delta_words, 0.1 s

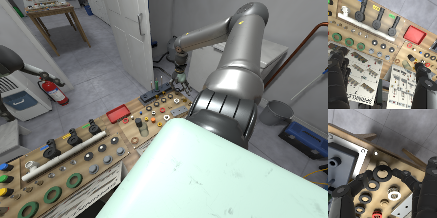R 96 577 630, 0 100 0, 92 0 -39, 36, tips 0 -27 145, 23 91 138, 0 26 146, -23 91 138. L -388 258 250, 0 100 0, 54 0 84, 126, tips 0 76 145, 23 -74 147, 0 -74 147, -23 -74 147. Camera 621, 0 79 62, 100 0 0

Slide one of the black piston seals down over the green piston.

R left 1 up 5 tipaway 0 close 16t500504499i500502499m500494499r500502499 L right 0 tipaway 0
